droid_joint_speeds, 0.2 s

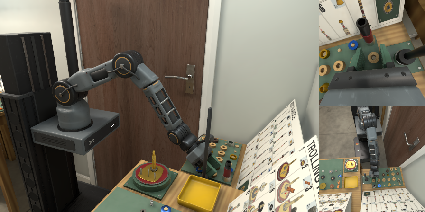R joints -3 58 90 -149 26 -19, 704 -3 32, 81 -18 -56, -21 -98 0, 41. Torso joints 430. Base. Camera 761 -742 567, -33 87 -37, 93 36 1

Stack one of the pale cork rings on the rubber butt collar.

[0.00, 0.05, -0.02, -0.02, 0.02, 0.03, 0.56, 0.000, 0.000, 0.000, 0.00]
